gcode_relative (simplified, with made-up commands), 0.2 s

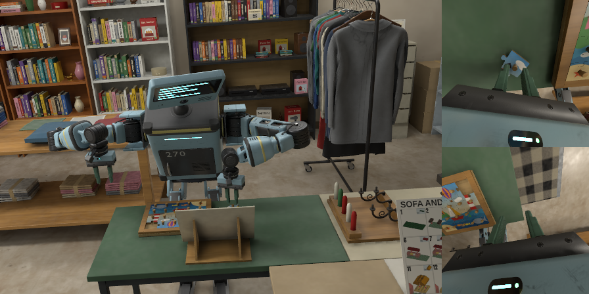R 418 -311 211, -1 0 -100, 2 -100 0, 42. L 358 211 46, 0 0 -100, -32 -95 0, 26. Base. Camera 1976 233 962, -93 -3 -38, -1 100 -6

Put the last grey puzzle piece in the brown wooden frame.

T2 G91 G1 X-0.1 Y-0.1 Z-13.7
